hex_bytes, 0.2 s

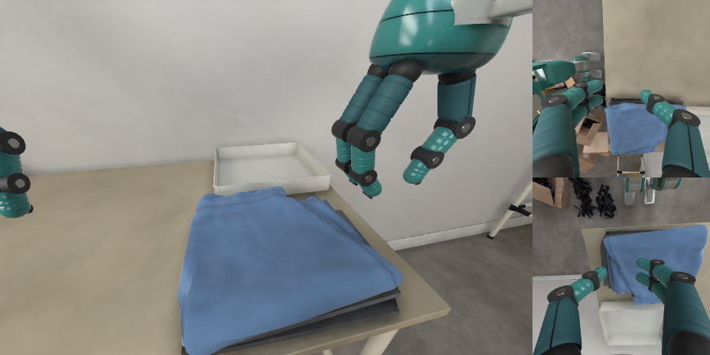R 124 85 167, 1 100 0, -98 1 -21, 40, tips 0 -29 146, 12 28 147, -12 28 146. L -212 95 97, 0 100 0, -20 0 98, 53, tips 0 35 146, 12 -34 147, -12 -35 146. Base. Head -11 29. Camera 284, 0 48 88, 100 0 0

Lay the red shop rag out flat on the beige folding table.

800800800800800800AF3800800800800800800800800800800800800800800800941800800800800800800800800800819852800800800
